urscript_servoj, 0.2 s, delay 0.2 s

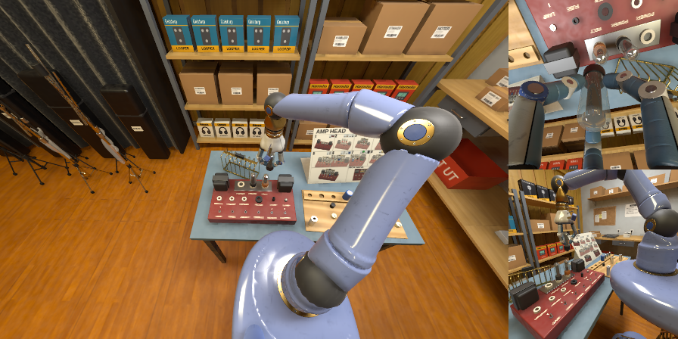R joints 45 36 77 106 -38 70 1, 468 84 263, 0 -1 -100, 72 70 -1, 24, tips 0 -19 146, 19 11 146, -17 10 146. Torso joints 595. Base. Head 0 52. Camera 15 151 792, 61 0 -79, 0 -100 0
servoj([0.7781, 0.6257, 1.3397, 1.8563, -0.6616, 1.2131, 0.0112])
rq_move(211)
set_thumb([0.000, -0.019, 0.146])
set_index([0.019, 0.011, 0.146])
set_middle([-0.017, 0.010, 0.146])
set_torso([0.595])
set_base([0.000, 0.000, 0.0000])
set_head([0.0011, 0.9093])

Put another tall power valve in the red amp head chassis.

servoj([0.4256, 0.7099, 1.2171, 1.7292, -0.7071, 1.2224, 0.1961])
rq_move(238)
set_thumb([0.000, -0.003, 0.138])
set_index([-0.001, -0.001, 0.134])
set_middle([0.002, -0.002, 0.135])
